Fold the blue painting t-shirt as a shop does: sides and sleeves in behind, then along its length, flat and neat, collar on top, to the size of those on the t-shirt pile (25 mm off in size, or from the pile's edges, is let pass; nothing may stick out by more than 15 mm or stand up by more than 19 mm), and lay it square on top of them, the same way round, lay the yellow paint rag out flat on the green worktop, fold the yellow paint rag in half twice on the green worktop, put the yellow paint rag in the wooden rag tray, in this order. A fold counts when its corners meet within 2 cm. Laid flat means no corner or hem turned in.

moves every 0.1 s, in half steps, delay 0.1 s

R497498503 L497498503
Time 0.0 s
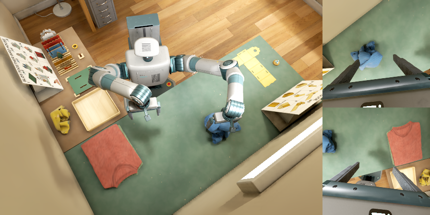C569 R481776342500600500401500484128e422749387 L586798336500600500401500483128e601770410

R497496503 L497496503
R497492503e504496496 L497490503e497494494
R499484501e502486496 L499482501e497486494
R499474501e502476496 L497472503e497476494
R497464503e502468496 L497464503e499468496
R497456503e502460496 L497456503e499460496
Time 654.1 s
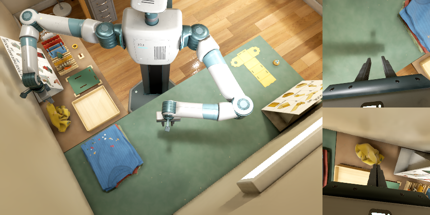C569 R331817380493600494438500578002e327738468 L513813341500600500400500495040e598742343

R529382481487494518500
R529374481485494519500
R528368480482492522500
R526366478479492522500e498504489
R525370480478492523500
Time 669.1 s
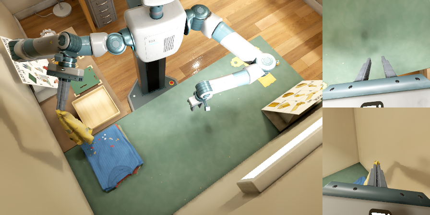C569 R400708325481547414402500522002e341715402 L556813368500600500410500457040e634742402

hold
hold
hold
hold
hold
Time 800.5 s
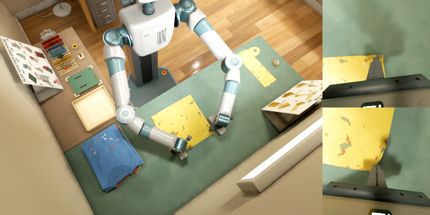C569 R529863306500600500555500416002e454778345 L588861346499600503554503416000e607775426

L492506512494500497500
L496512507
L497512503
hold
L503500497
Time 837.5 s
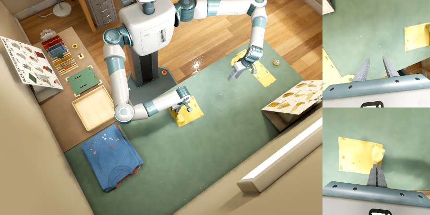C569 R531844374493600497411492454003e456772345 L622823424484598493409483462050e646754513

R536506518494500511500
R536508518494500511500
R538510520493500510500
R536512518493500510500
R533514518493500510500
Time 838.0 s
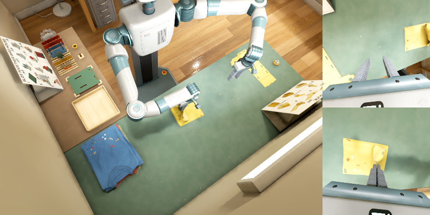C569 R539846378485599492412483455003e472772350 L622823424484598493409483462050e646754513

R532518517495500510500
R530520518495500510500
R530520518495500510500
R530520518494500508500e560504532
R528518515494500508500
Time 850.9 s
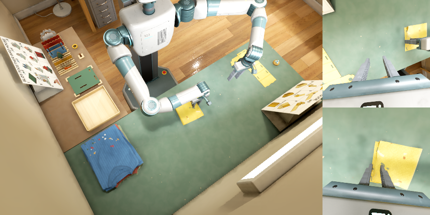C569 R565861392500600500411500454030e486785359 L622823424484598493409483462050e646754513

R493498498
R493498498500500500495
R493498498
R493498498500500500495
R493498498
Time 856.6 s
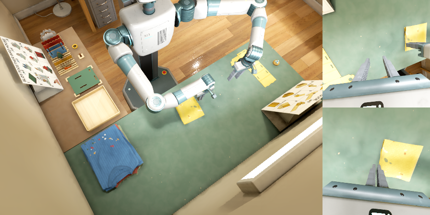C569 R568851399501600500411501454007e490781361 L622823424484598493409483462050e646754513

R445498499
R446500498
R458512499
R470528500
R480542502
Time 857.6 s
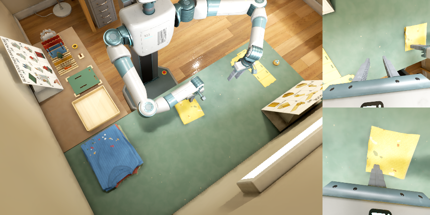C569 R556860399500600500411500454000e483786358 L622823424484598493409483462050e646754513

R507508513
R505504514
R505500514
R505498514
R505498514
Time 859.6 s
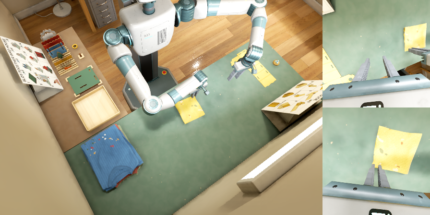C569 R561851404500600500411500454020e488780359 L622823424484598493409483462050e646754513

R514440454
R513444455
R508460468
hold
hold
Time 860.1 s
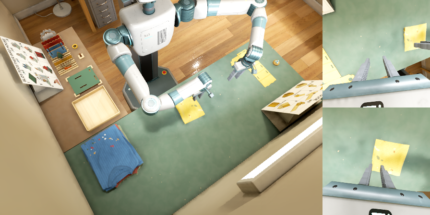C569 R564840395500600500411500454031e488774357 L622823424484598493409483462050e646754513

hold
hold
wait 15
R502514493500500503508
R508530485497500506516
R511544479496500507500
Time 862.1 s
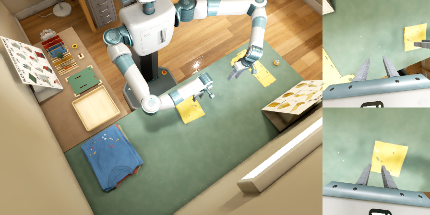C569 R565842393499600500411499454047e489775358 L622823424484598493409483462050e646754513

R512546478494500508508
R511546479494500508500
R506544480496500507500
R503540486497500506500
R502538493e510514510
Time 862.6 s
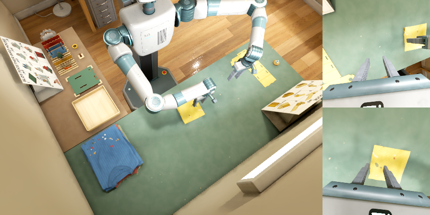C569 R567852389492600497411492455055e493779362 L622823424484598493409483462050e646754513

R499536499
R499534501
R499530501
R499526501
R499520501
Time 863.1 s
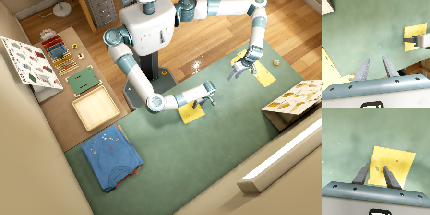C569 R568860389492600496411491455055e493782363 L622823424484598493409483462050e646754513

R499516501
R499510501
R497504500499500499495
R496500501
R494500500500500500495
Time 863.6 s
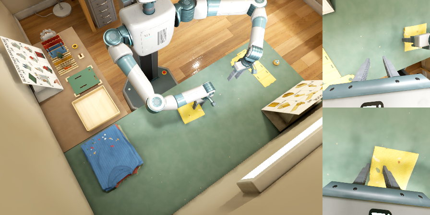C569 R568862389492600496411491455050e493784363 L622823424484598493409483462050e646754513

R493500498
R492500497500500500495
R492500497
R492500497499500501495
R492500497
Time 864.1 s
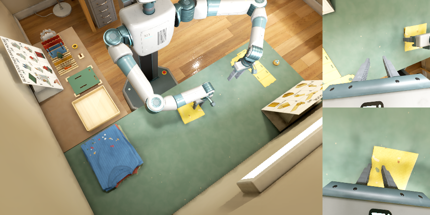C569 R567862388492600496411491455035e493784363 L622823424484598493409483462050e646754513

R492500497500500503495
R492500497
R490500498499500501494
R490500498
R490500498499500501495
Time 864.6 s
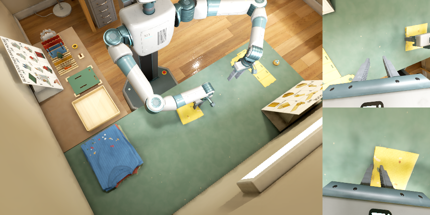C569 R566862388491600495411490455025e492784363 L622823424484598493409483462050e646754513

R490500498
R492500497499500501495
R492500497
R492502497500500500494
R492502500
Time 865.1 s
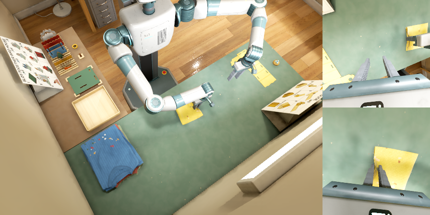C569 R565862387491599495411489455010e491783362 L622823424484598493409483462050e646754513

R492504500501500501497
R492504500
R492506500500500503500
R490506498
R490506498
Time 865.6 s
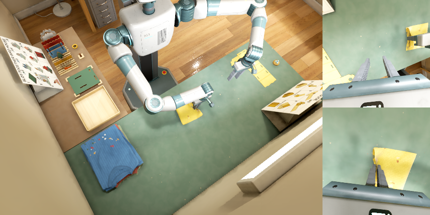C569 R564862386490599494412488455006e491783362 L622823424484598493409483462050e646754513

hold
hold
R494504503501500501495
hold
R497504503
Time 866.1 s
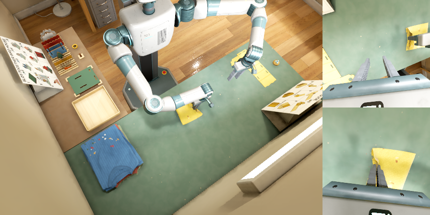C569 R563862386489599494412488455002e491783362 L622823424484598493409483462050e646754513

hold
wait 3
R501504504
R504504504
R507504507
R508504509
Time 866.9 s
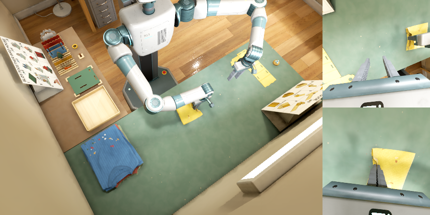C569 R564862386488599494412487455002e492783362 L622822424484598493409483462050e646754513

R508504509
R507504507
R507504507
R507504507
R507504507
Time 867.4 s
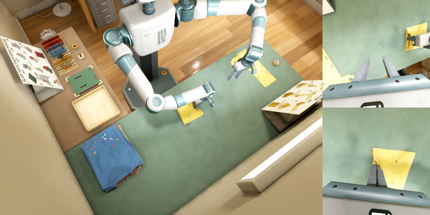C569 R565862387488599494412487455002e494783363 L622823424484598493409483462050e646754513

R510504507
R510504507
R510504507
hold
hold
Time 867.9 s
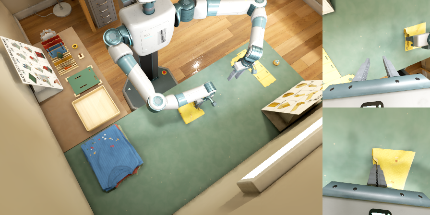C569 R567862388488599494412487455002e495783365 L622823424484598493409483462050e646754513

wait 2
R498500504502500496500
R498494504504500493500
R499490501505500490500
R499488501505500490515
R503490503503500492507
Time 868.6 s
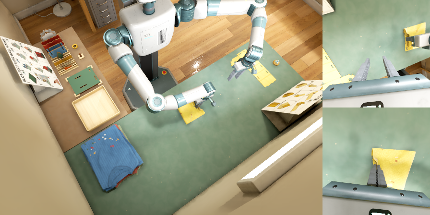C569 R568861388492600496411491455002e493784363 L622823424484598493409483462050e646754513

R504494504504500493500
R507498507504500493508
R507498507504500493516e496500498
R508498506503500492500
R508496506
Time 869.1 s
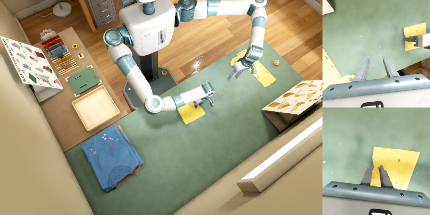C569 R569861389497600499411497455025e491784362 L622823424484598493409483462050e646754513

R511498509503500494500
R515498510
R519498512
R521498513
R521498513
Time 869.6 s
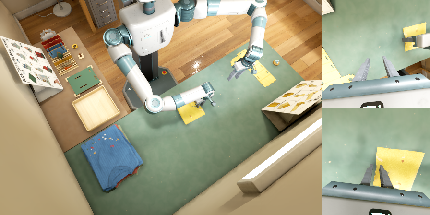C569 R573861391500600501411500455025e493784363 L622823424484598493409483462050e646754513

R521498511
R522498512
R521498513
R521498513
R518496513
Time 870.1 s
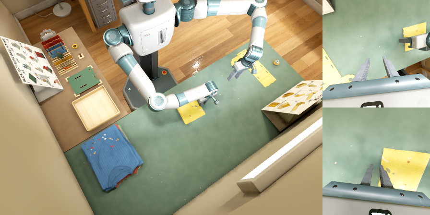C569 R578861394500600501411500455025e498785367 L622823424484598493409483462050e646754513

R512482508
R506464503
R501450501
R496446501500498500505
R472450488e484468477
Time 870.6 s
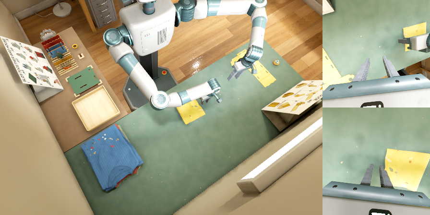C569 R580855395500600501411501455025e499781367 L622823424484598493409483462050e646754513

R444454473500500500505
R421456462
R412456462500500500505
R411456460
R412460462
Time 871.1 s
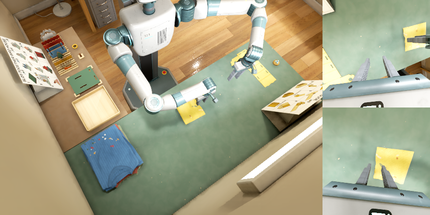C569 R568845389501600500411501454040e486776357 L622822424484598493409483462050e646754513

R422468466
R430476469501500501504
R439482472e446484474
R442482472
R443482471
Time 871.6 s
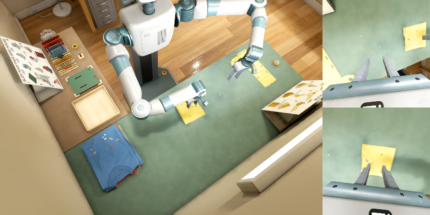C569 R552840381501600500411501454044e472772349 L622823424484598493409483462050e646754513

R444486473
R461490479
R479494489499500501505
hold
hold
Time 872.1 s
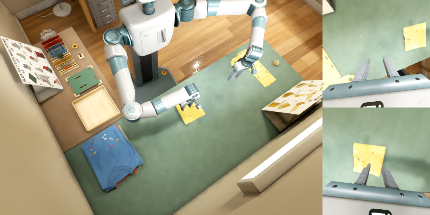C569 R544837377500600500411500454049e465771347 L622823424484598493409483462050e646754513

R499498501500500500497
hold
hold
hold
hold
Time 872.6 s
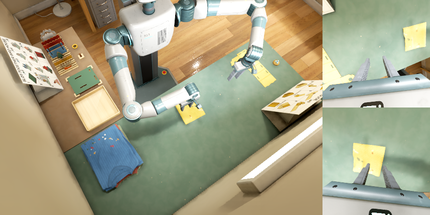C569 R544837377500600500411500454046e465771347 L622823424484598493409483462050e646754513

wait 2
R490516501500500497500
R485534498503500494503
R479548495504500493500
R479550492504500493495
R482550492503500492500
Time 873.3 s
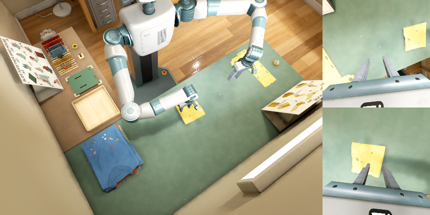C569 R542843376503600502411503454046e459776346 L622823424484598493409483462050e646754513

R483552494
R487548498502500496500
R490542501
R494538500
R496536501
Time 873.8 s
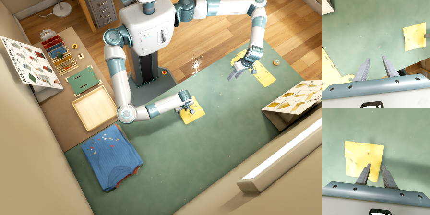C569 R540854375506600503411507454042e455783347 L622823424484598493409483462050e646754513

R497532503
R499528501
R497526503
R497524503
R499516501
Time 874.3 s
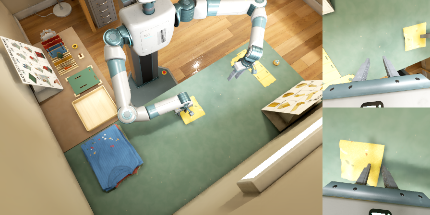C569 R539861376506600503411507454042e455787348 L622823424484598493409483462050e646754513

R499508501499500499496
R499500501500500497500
R500498503501500499496
R500498503501500499500
R503500503501500499496e503496500
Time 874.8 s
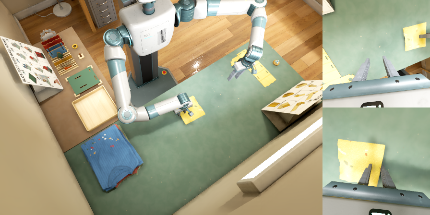C569 R540862376507600504411507454034e454788348 L622823424484598493409483462050e646754513

hold
R501498501500500497495
R501498501
R503498503500500497496
R503500503
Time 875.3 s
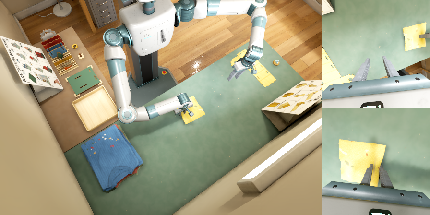C569 R540862376508600504412509454021e454787348 L622823424484598493409483462050e646754513

R503500503501500499496
hold
R501500501501500499495
R501500501
R503500503500500497495
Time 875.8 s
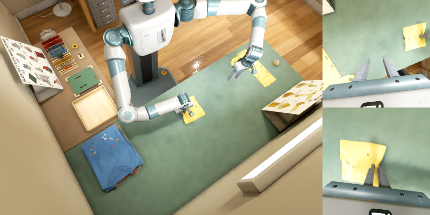C569 R541863376509600505412510454015e455788348 L622823424484598493409483462050e646754513

hold
R501500504500500497493
R501500504
R501500504503500497494
R501500504503500497494
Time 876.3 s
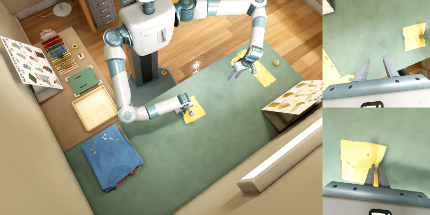C569 R542863377510599505412511454013e455788348 L622823424484598493409483462050e646754513

R501502504503500497494
hold
hold
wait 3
R500494503502500496500
R500488503
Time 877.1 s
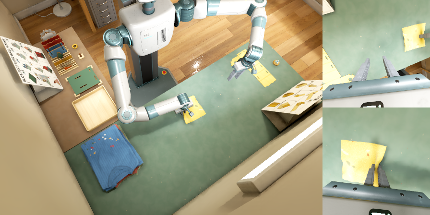C569 R542862377511599506412512454013e454788348 L622823424484598493409483462050e646754513

R499478501503500494500
R500472503503500494500
R504468504503500492500
R508464506503500492500
R512460508505500490500
